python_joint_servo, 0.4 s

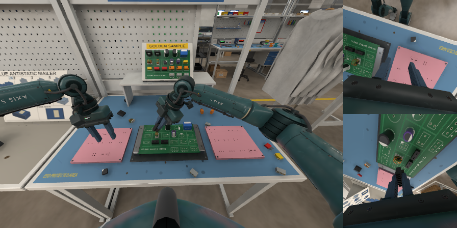R joints 76 21 -72 93 -96 76 122, 476 40 130, 6 46 -88, -79 -52 -33, 12. L joints 101 59 -100 108 -73 85 51, 411 242 132, -12 -16 -98, -8 98 -15, 47. Torso joints 396. Base. Camera 115 -3 479, 78 -2 -63, -3 -100 0
right.servo_j([1.324, 0.366, -1.254, 1.628, -1.679, 1.331, 2.127])
right.gripper.move(0.012)
left.servo_j([1.768, 1.038, -1.752, 1.887, -1.276, 1.491, 0.898])
left.gripper.move(0.047)
torso.move(0.396)
base.move(0.000, 0.000, 0.000)

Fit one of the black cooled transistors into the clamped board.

right.servo_j([1.476, 0.001, -1.390, 1.033, -1.709, 1.581, 2.442])
right.gripper.move(0.000)
left.servo_j([1.778, 1.171, -1.763, 2.016, -1.487, 1.535, 0.516])
